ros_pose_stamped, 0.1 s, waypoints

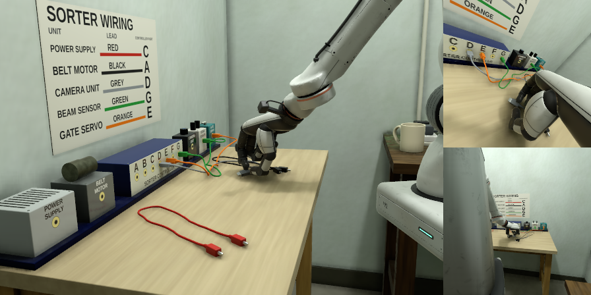R 464 -244 11, 20 -10 -98, 38 -91 17, 4, tips 24 48 155, 25 86 156, 9 62 104, -14 57 94, -30 56 84. Base. Camera 642 814 303, -10 -97 -20, -99 10 -3
pose: {position: {x: 0.4639, y: -0.2442, z: 0.0110}, orientation: {x: 0.973, y: 0.201, z: 0.088, w: 0.068}}
gripper: {position: 0.0041}
thumb: {thumb_x: 0.0241, thumb_y: 0.0484, thumb_z: 0.1549}
index: {index_x: 0.0251, index_y: 0.0858, index_z: 0.1562}
middle: {middle_x: 0.0089, middle_y: 0.0617, middle_z: 0.1044}
ring: {ring_x: -0.0142, ring_y: 0.0571, ring_z: 0.0936}
little: {little_x: -0.0301, little_y: 0.0556, little_z: 0.0843}
base: {forward: 0.0000, left: 0.0000, turn_left: 0.000}

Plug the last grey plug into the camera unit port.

pose: {position: {x: 0.4669, y: -0.2491, z: 0.0064}, orientation: {x: 0.973, y: 0.201, z: 0.089, w: 0.070}}
gripper: {position: 0.0047}
thumb: {thumb_x: 0.0239, thumb_y: 0.0480, thumb_z: 0.1550}
index: {index_x: 0.0247, index_y: 0.0865, index_z: 0.1566}
middle: {middle_x: 0.0088, middle_y: 0.0617, middle_z: 0.1050}
ring: {ring_x: -0.0143, ring_y: 0.0573, ring_z: 0.0936}
little: {little_x: -0.0296, little_y: 0.0557, little_z: 0.0844}
base: {forward: -0.0004, left: 0.0001, turn_left: -0.001}
